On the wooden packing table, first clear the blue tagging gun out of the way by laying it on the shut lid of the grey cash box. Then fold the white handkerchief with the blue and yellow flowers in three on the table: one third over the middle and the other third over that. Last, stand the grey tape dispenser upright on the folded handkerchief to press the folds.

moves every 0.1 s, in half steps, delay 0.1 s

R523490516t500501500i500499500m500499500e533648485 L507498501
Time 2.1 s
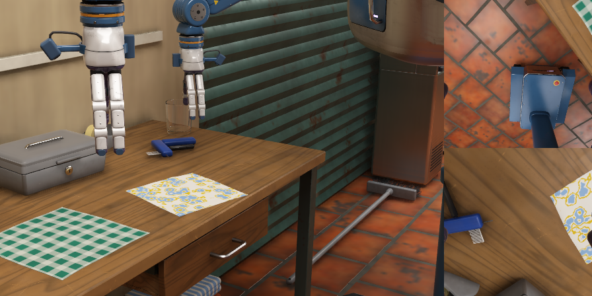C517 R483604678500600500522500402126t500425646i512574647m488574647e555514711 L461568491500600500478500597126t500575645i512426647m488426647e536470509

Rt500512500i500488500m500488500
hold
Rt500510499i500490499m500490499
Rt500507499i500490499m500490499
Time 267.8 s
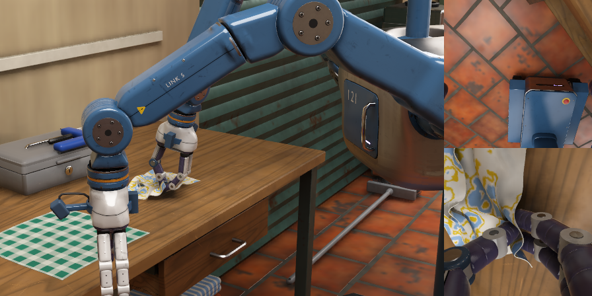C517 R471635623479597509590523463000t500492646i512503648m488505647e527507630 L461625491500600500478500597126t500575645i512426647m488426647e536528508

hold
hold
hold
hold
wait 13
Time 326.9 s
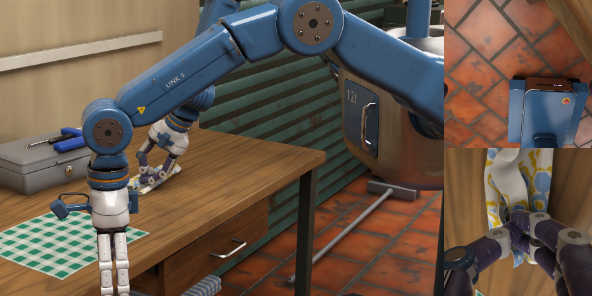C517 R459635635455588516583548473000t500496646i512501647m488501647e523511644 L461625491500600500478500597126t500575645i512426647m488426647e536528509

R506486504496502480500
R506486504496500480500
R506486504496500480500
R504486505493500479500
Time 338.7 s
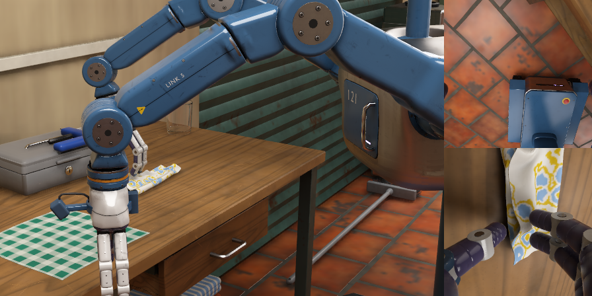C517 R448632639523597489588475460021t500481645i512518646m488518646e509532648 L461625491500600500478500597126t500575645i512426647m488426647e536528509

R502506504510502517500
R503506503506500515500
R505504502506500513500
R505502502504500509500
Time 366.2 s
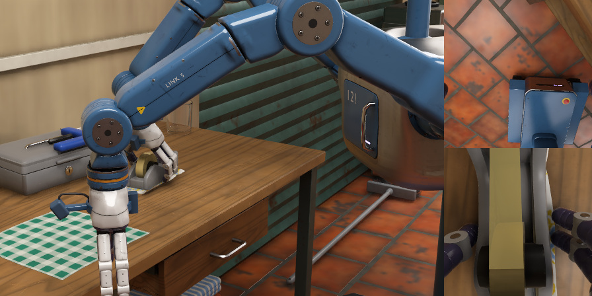C517 R461635647514590540590505457073t500453646i512543648m488543647e512523636 L461625491500600500478500597126t500575645i512426647m488426647e536528509

Rt500495500i500506499m500506499
Rt500499500m500501500
hold
hold
hold
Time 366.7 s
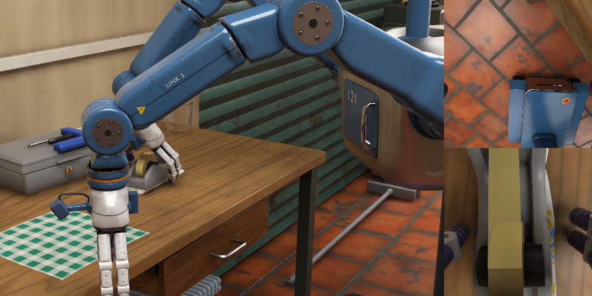C517 R461635647514590541590505457090t500446646i512553646m488553646e513523636 L461625491500600500478500597126t500575645i512426647m488426647e536528509

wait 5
R505494502
R505478502
R503458503
R503438503
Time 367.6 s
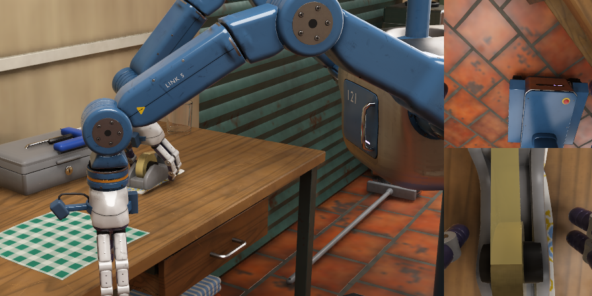C517 R461632647514590541590505458090t500446646i512553646m488553646e513521636 L461625491500600500478500597126t500575645i512426647m488426647e536528509

R505424502
R507416501
R513416499
R529424492
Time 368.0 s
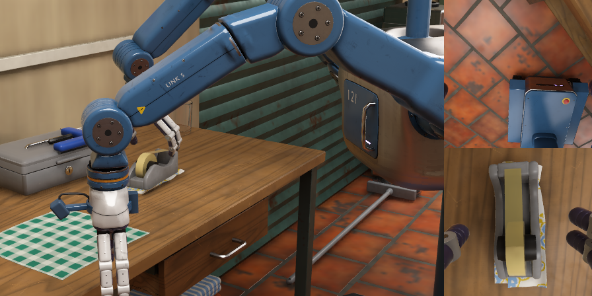C517 R462614647513591540590506458090t500446646i512553646m488553646e522511638 L461625491500600500478500597126t500575645i512426647m488426647e536528509

R546438484
R551450482
R547460483
R540470487
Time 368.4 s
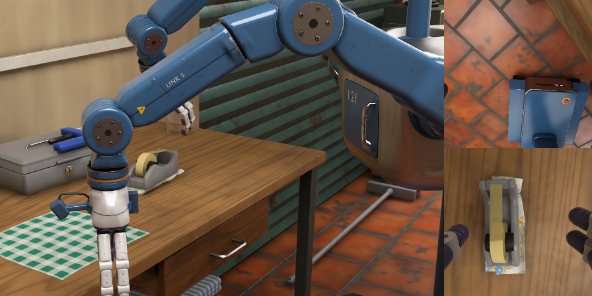C517 R471604643513590541590506458090t500446646i512553646m488553646e530504636 L461625491500600500478500597126t500575645i512426647m488426647e536528509

R531476491
R518486496
hold
hold
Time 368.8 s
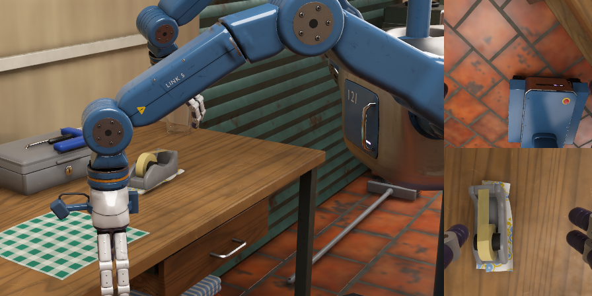C517 R476600641513590541590506458090t500446646i512553646m488553646e536499635 L461625491500600500478500597126t500575645i512426647m488426647e536528509

hold
hold
hold
hold
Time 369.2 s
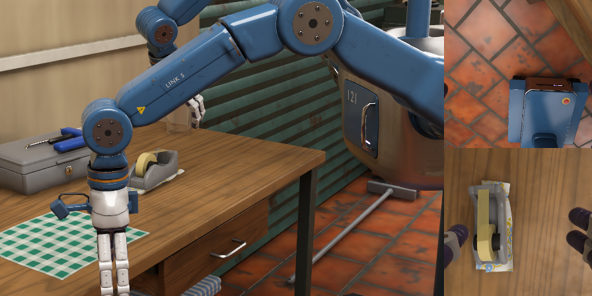C517 R475600641514590541590505457090t500446646i512553646m488553646e536500635 L461625491500600500478500597126t500575645i512426647m488426647e536528509

hold
hold
hold
hold
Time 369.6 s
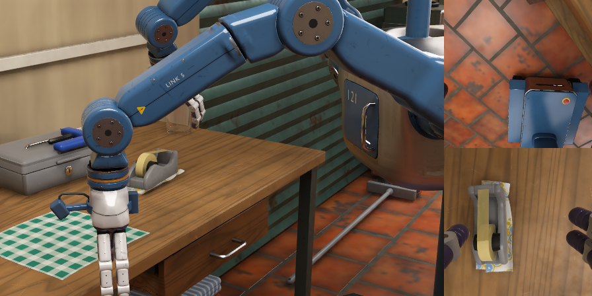C517 R475600641514590541590505457090t500446646i512553646m488553646e536500635 L461625491500600500478500597126t500575645i512426647m488426647e536528508

hold
hold
hold
hold
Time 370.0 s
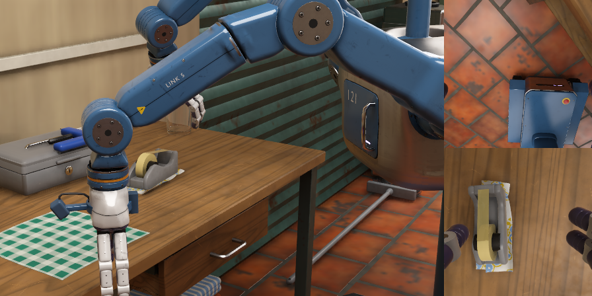C517 R475600641514590541590505457090t500446646i512553646m488553646e536500635 L461625491500600500478500597126t500575645i512426647m488426647e536528508

done
